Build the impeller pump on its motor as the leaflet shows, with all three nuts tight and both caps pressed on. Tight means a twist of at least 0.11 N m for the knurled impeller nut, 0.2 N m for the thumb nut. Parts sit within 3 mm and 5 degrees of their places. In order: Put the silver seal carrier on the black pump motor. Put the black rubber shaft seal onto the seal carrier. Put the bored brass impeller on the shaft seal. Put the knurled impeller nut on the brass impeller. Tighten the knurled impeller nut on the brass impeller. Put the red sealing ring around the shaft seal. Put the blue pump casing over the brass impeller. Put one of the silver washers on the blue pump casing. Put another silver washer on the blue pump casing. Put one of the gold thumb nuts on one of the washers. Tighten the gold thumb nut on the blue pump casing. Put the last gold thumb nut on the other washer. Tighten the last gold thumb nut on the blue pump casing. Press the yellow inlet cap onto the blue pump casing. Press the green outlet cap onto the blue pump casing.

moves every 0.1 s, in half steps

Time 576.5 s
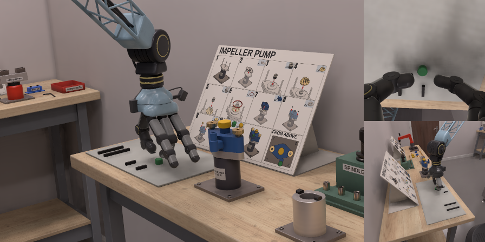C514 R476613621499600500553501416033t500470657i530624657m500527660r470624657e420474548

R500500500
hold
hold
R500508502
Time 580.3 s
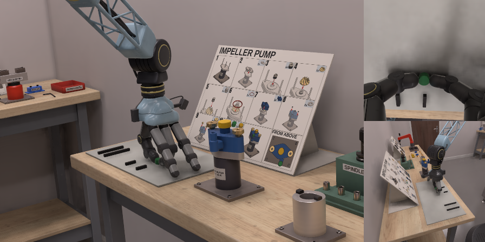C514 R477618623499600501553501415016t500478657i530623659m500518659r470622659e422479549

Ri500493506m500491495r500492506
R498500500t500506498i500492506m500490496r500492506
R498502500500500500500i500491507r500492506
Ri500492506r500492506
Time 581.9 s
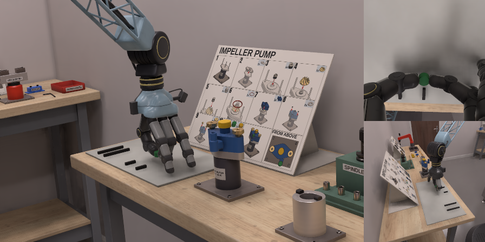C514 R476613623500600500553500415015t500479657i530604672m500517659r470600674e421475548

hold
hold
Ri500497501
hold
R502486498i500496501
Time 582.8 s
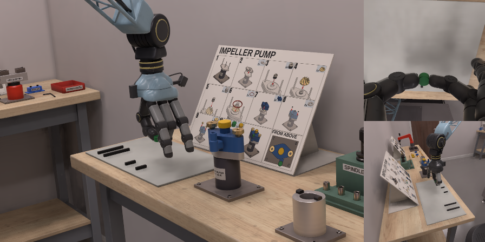C514 R478601621500600500553500415015t500479657i530595676m500517659r470595676e416467547

R512406479
R517410470
R522414462
R527426451e464474485
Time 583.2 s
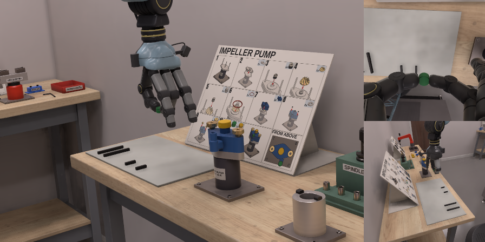C514 R481581615500600500553500415015t500479657i530595676m500517659r470595676e408455546

R530444441
R535466430
R541486422
R546498415
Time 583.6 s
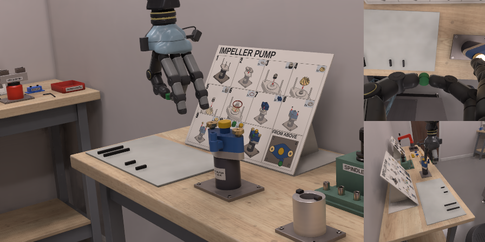C514 R489573601500600501553501416015t500479657i530595676m500517659r470595676e402455541

R548502411
R548500413
R546500415
R548498415
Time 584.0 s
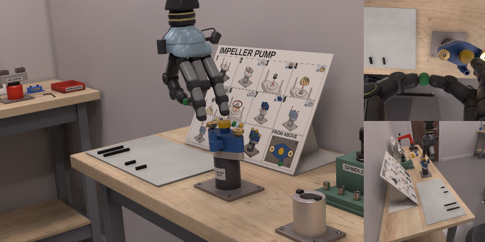C514 R499573583499600501553501416015t500479657i530595676m500517659r470595676e402460538

R546498413
R542506418
R537520426
R527534445
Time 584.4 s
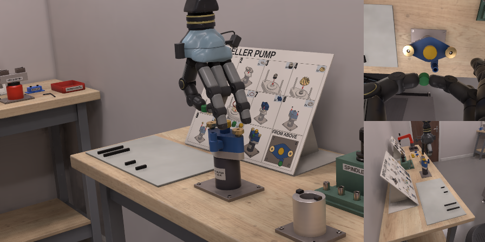C514 R508575566499600501553501415015t500479657i530595676m500517659r470595676e403467536

R515538468
R503530490
hold
hold
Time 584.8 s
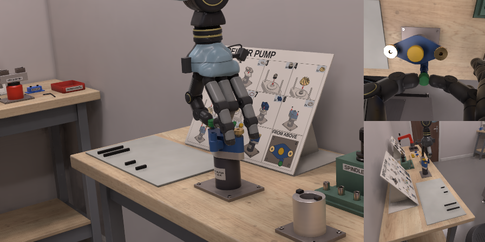C514 R510580561499600501553501415015t500479657i530595676m500517659r470595676e404471536

hold
R500500500
R500504500
R500510500
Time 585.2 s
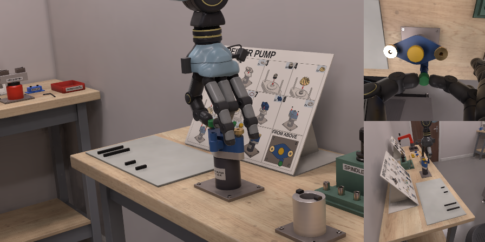C514 R510581561500600500553500415015t500479657i530595676m500517659r470595676e404471536

R500512500
R500512500
R498508500
hold
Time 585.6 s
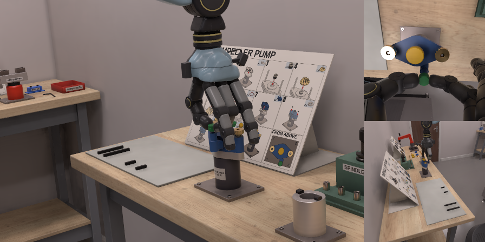C514 R510583561500600500553500415015t500479657i530595676m500517659r470595676e405472536

R500502500
hold
hold
hold
R498502500
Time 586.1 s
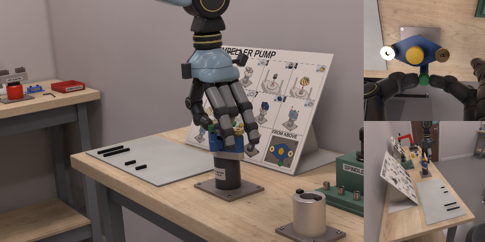C514 R510583561500600500553500415015t500479657i530595676m500517659r470595676e405472536

R498506500
R500506500
R500506500
R500506502
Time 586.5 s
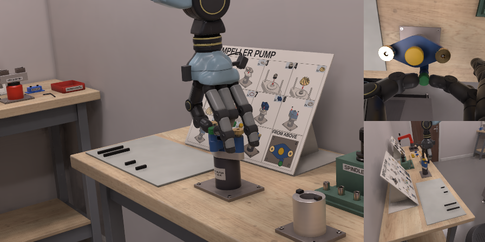C514 R509585561500600500553500415015t500479657i530595676m500517659r470595676e405473536

R500506502
R500506500
R500504500
R500502500
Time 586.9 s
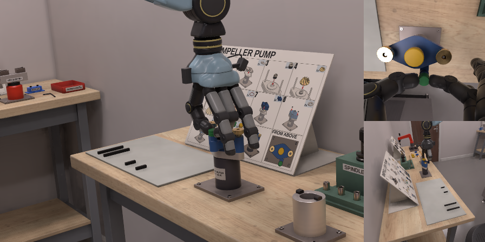C514 R510586561500600500553500415015t500479657i530595676m500517659r470595676e405474536

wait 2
Rt500507497m500488494
R500502500t500508496m500486492
R500504500t500509496m500485492
R500504500m500485493
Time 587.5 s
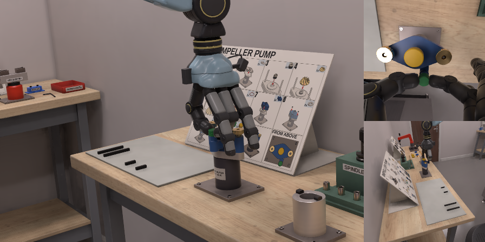C514 R510586561500600500553500415014t500479657i530595676m500517658r470595676e405474536

R500506500
R500508500
hold
hold
R500508500
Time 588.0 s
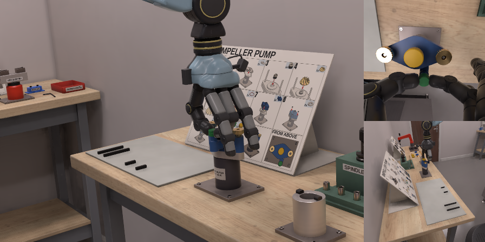C514 R510586561500600500553500415014t500480656i530595676m500517658r470595676e405474536

R500510500
hold
Rt500508497
hold
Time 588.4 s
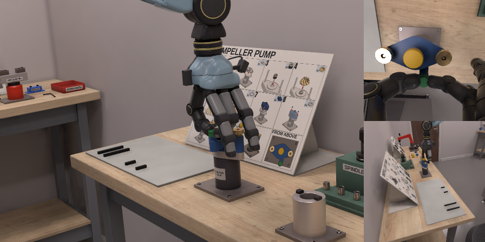C514 R510587561500600500553500415009t500482655i530595676m500514657r470595676e406474536

hold
R496504498t500507498
R494500497t500506498m500488496e493506495
R492498497m500489496
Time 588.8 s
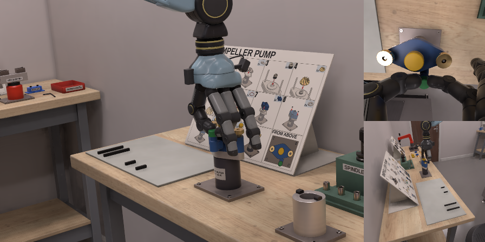C514 R511586562499600500554500416007t500483656i530595676m500514658r470595676e406475536

R489498495
R487496491t500505498
R487496491t500505498
Rm500489496
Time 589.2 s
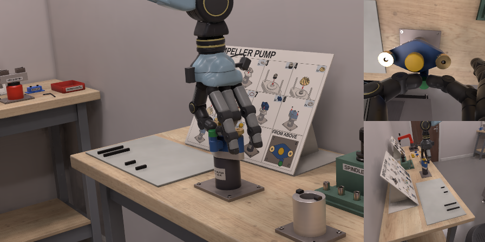C514 R511586563500600500554500416005t500484657i530595676m500513658r470595676e406475536

hold
Rt500504499m500493498
Rt500502500i500502499m500497500r500503499
Rt500501500i500504498m500499500r500504499
Rt500500499i500501499r500501500
Rt500499500i500498501m500500499r500497501
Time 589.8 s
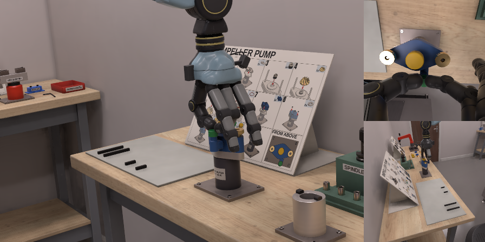C514 R511585562500600500554500416003t500485656i530597675m500511657r470597675e406474536

Ri500498501m500501500
Rt500498501
R489506493m500501501
Rt500495501i500502499m500504501r500502499
Rt500490502i500511495m500509502r500512494
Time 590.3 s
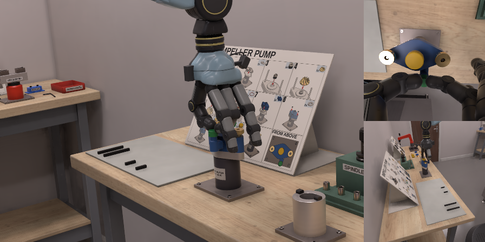C514 R511585562500600500553500415005t500484655i530596676m500513656r470595676e406474536

Rt500485504i500517491m500514503r500517491
R489504495t500484505i500520487m500515504r500517490
Rt500483505i500515488r500515490
Rt500484505i500509492m500502501r500512491
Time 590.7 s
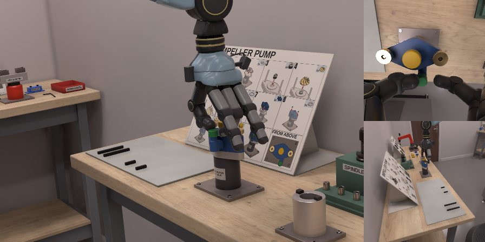C514 R511585561500600500553500415026t500479654i530616664m500528660r470614665e406474536

Rt500484506i500508494m500497500r500509493
Rt500483506r500506495
Rt500483507
Rt500483507i500501499
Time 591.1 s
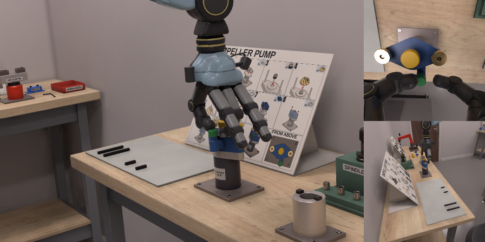C514 R511585561500600500553500415026t500476655i530624657m500525660r470623658e406475536

Rt500482507r500501499
Rt500482507
R489504509t500481508
R491504511
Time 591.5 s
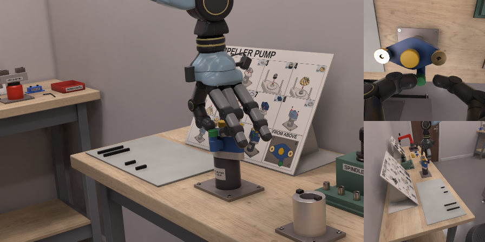C514 R511585560500600500553500415026t500475655i530625657m500525660r470624657e406475536

Rt500480508
R493504513t500480508
hold
R495506515
Rt500480508
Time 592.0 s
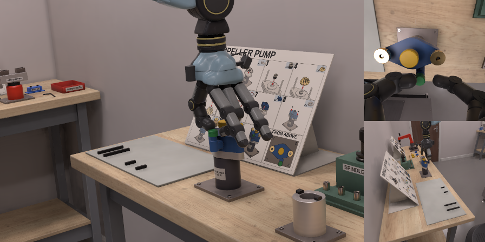C514 R511585560500600500553500415027t500474656i530625657m500525660r470624657e406475536

hold
hold
R495502513
R497498512t500480508
R495494513
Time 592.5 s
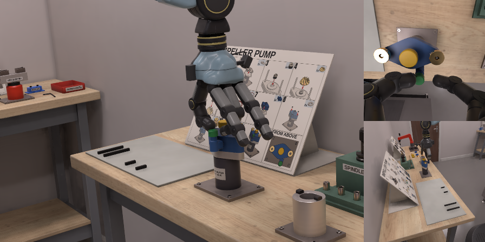C514 R512584560500600500553500415028t500473658i530625657m500525660r470624657e406475536

R491490515
R487490511
R490490497t500507497
R493496495t500515494
